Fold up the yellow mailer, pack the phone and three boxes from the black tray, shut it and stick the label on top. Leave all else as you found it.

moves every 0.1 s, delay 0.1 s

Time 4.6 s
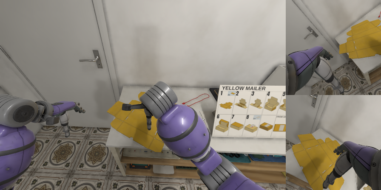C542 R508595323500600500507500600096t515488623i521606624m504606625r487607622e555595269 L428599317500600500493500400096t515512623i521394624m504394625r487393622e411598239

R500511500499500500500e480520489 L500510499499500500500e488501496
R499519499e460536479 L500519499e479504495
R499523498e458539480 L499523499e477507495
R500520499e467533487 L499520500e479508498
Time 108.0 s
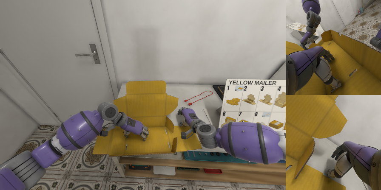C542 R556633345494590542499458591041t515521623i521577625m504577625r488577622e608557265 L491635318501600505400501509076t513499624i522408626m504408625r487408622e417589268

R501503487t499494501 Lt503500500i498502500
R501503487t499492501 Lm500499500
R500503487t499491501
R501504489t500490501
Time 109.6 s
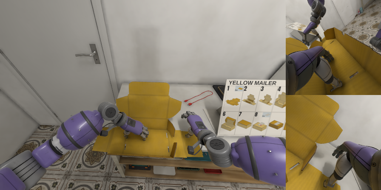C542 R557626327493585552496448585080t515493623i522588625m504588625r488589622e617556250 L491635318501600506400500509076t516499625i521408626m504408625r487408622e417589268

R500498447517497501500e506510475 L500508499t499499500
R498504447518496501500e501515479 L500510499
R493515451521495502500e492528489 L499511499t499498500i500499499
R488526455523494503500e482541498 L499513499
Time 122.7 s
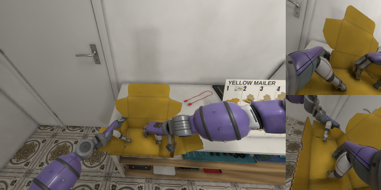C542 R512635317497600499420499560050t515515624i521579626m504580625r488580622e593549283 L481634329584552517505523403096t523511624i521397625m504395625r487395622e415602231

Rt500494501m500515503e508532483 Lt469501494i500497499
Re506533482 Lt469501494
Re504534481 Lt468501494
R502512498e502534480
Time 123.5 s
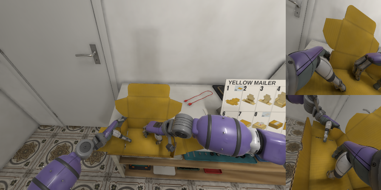C542 R512635317497600499420498560051t515514624i521579626m504581626r488580622e597567271 L481634329584552517506523403096t521511624i521395624m504395625r487395622e414601231

Rt501494501m500512502
Rt501492501i500502500m500514502r500502500 Lt470502494
R503501498t501487500i500506500m500519501r500506500 L502509499504501503500t469502494
R503487498t501486500 L502509499506502503500
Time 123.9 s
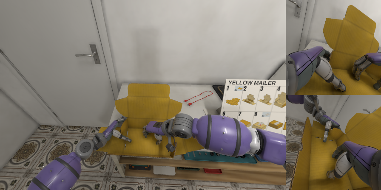C542 R512635316498600498420499560061t515509625i521582626m504587626r488582622e597567271 L481634329584552517506523403096t522512623i521396624m504395625r487395622e415601231

R503472499503504503500t500495500m501514500 L502510499507503503500t467502493
R506463499508509507500t499503500m500493499 L502511498507503503500
R510466497512513510500t499506500m500487499 L503511497507502504500
R511468497515516512500m500488499 L503511497507502504500
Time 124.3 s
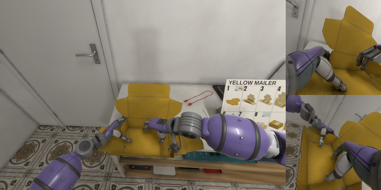C542 R514621315489599509428486568068t515505625i521585626m504592626r488586622e604566264 L482634329584551516503526403096t524512623i521396624m504395625r487395622e416602230

R514473493517518513500m500494499 Lt465501493
R518480488519518513500t500501500 L502512498506501503500
R521486484519518511500 Lt466502493
R523490481519518510500 Lt467502494
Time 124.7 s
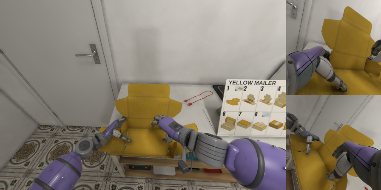C542 R521611311478590539452456576063t515508625i521585626m504586625r488586622e611573242 L482634329584551516501527404096t525512623i521396624m504395625r487395622e417603230

R523493481520518510500e503515444
R522495479520518510500 Lt468503494
R525503474517515508500
R529514468513512505500
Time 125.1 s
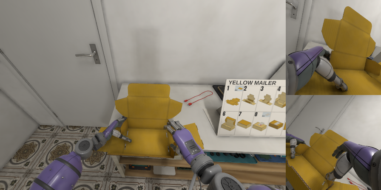C542 R531608303479572566478431569063t515508625i521585626m504586625r488586622e612578220 L482634329584551516501527404096t526512623i521396624m504395625r487395622e417603230

R532521463511510502500e504488463 L503511497
R532523463511509502500e504488474
R531525466511509502500
R530529468511508502500
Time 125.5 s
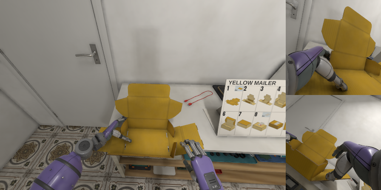C542 R545617288487560579490420559063t515508625i521585626m504586625r488586622e614573207 L482634329584552516501527404096t526511623i521396624m504395625r487395622e417603230

R526536478512506502500 Lt468504494
R523546491513504502500
R519548503513503501500
R515541511512502501500
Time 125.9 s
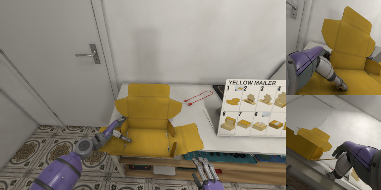C542 R555634283491543590496410543063t515508625i521585626m504586625r488586622e606583204 L482634329584552516501528404096t526511623i521396624m504395625r487395622e417603230

R510529519508502501500 Lt468505494
R505516528504501500500
R501504529
R497497525498502500500 Lt466505493
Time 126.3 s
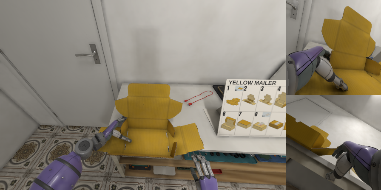C542 R558642293491535593497406535063t515508625i521585626m504586625r488586622e599592210 L482634329584552516501528404096t526512623i521396624m504395625r487395622e417603230

R493487516494503500500 Lt465504493
R488477507491504499500 Lt464504493
R485473500489506499500 Lt466505493
R482472498488507500500 Lt463504492
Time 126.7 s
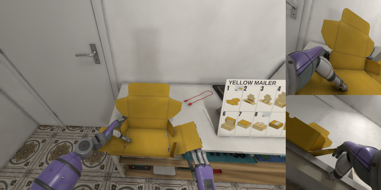C542 R553634297498545589499411545063t515508625i521585626m504586625r488586622e602588207 L482634329584551516501527404096t525512623i521396624m504395625r487395622e417603230

R480473498487507500500e503495490 Lt466504493i500498500
R479476498487506500500 Lt483497500i500499500m500502500r500504500
R478479498487506501500 Lt489488503i500504501m500504501
R477480499487507501500i500501499 Lt490481504i500509503m500506501
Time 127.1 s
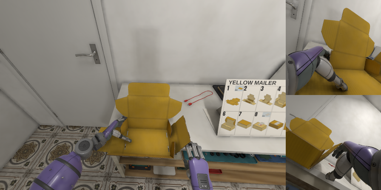C542 R545623295505562578505422562063t515508625i521585626m504586625r488586622e601588203 L481635329584552516501527404096t529510624i521395624m504397625r487398622e417602230

R484486500491505500500 Lt487486503i500506501m500504500
Li500505502m500505500r500504500
Lt484497501i500502501m500502500r500505500
R500501501i501501500 Lt484500501i500499500
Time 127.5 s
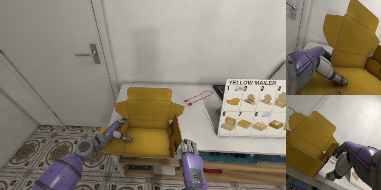C542 R541620294509568572508427568063t515508625i521586625m504586625r488586622e597591202 L482635328584552516500529404084t532501626i520401626m504403626r487402622e419603229

Rt500499500i501503501m500501500r500502500 Lt486502500
R497496500504500500500t500493500i501509501m500507500r500507500 Lm500499500
R492491500509501499500t500491500i500512500m500508500r500509500 Lt486504499i500499499m500498499r500497500
R487491501507501499500i500510499 L502505498t487506499i501498499m500496499r500495500
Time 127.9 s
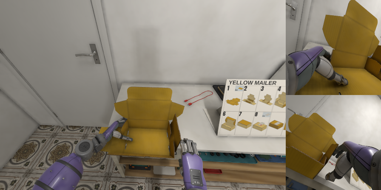C542 R539618294509564577508423563075t515502625i521594626m504592625r487592622e595593201 L482635328584552517500530405086t532502625i520401626m504402626r487403622e419603229

R484494503502499499500i500506499m500503500 Lt486506499
R483498503499496500500 L502506498t484508499
R484502503497493500500i500501500 Lt481509498
R486505503493487500500i500499500 Lt478509498
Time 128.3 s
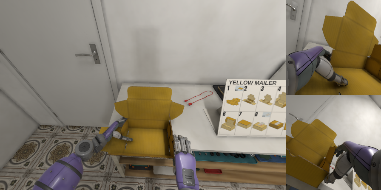C542 R532617295506563577505423563083t515498625i521599625m504594625r488595622e592595202 L482635328584552517501530405089t532502625i521399625m504399625r487399622e419604229

R489506502490481500500t500503500i501497501m500499500e526484516 Lt475510497
R493505501492485500500t501510501i501492502m500497500e523484514 Lt473511496
R497503501497493500500t501517501i501488502m500495500e510492507 L501507498t475512495
R498502500499498500500t500497499i501496500m500501500 Lt473513495
